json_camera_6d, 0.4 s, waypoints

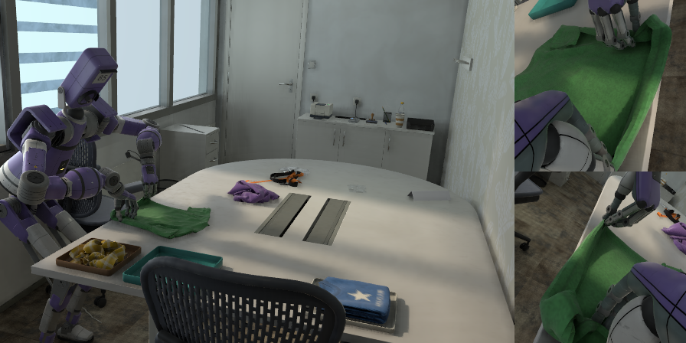R -551 188 2140, -6 96 26, 46 -20 86, 24, tips 15 27 124, 21 65 126, 4 66 125, -13 68 121. L -505 107 2354, -15 89 43, -44 -45 78, 0, tips 17 -41 126, 19 -53 126, 5 -49 127, -12 -47 122. Base. Camera 782, 6 -96 -26
{"right": {"position": [-0.551, 0.188, 2.140], "rotation": [-0.886, -0.169, 0.432, 0.460, -0.201, 0.865], "gripper": 0.024, "thumb": [0.015, 0.027, 0.124], "index": [0.021, 0.065, 0.126], "middle": [0.004, 0.066, 0.125], "ring": [-0.013, 0.068, 0.121]}, "left": {"position": [-0.505, 0.107, 2.354], "rotation": [-0.887, 0.071, -0.457, -0.437, -0.453, 0.777], "gripper": 0.000, "thumb": [0.017, -0.041, 0.126], "index": [0.019, -0.053, 0.126], "middle": [0.005, -0.049, 0.127], "ring": [-0.012, -0.047, 0.122]}, "base": [0.000, 0.000, 0.000]}

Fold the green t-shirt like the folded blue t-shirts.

{"right": {"position": [-0.551, 0.188, 2.140], "rotation": [-0.886, -0.169, 0.432, 0.460, -0.201, 0.865], "gripper": 0.009, "thumb": [0.015, 0.033, 0.124], "index": [0.021, 0.055, 0.125], "middle": [0.004, 0.058, 0.124], "ring": [-0.013, 0.061, 0.121]}, "left": {"position": [-0.505, 0.107, 2.354], "rotation": [-0.887, 0.071, -0.457, -0.437, -0.454, 0.777], "gripper": 0.000, "thumb": [0.018, -0.070, 0.114], "index": [0.019, -0.035, 0.119], "middle": [0.005, -0.040, 0.122], "ring": [-0.012, -0.047, 0.122]}, "base": [0.000, 0.000, 0.000]}
